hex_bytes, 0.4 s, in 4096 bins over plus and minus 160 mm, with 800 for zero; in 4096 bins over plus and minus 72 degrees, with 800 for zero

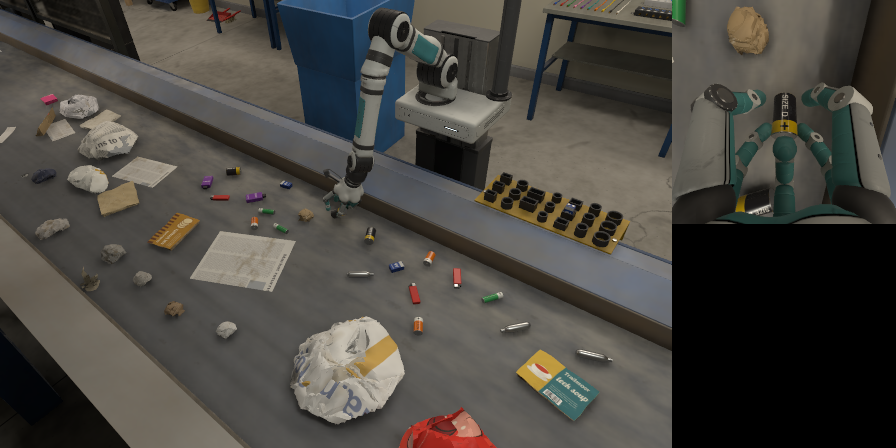R -76 1135 1357, -32 93 19, 95 30 12, 45, tips 0 -47 147, 44 -15 147, 14 19 151, 13 -17 93, -21 -8 150. Base. Camera 1189, -6 66 75, 100 8 0

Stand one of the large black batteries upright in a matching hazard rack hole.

8C16F37A57D77E2803CF9800800800800800800800800800800800800800800800800800800
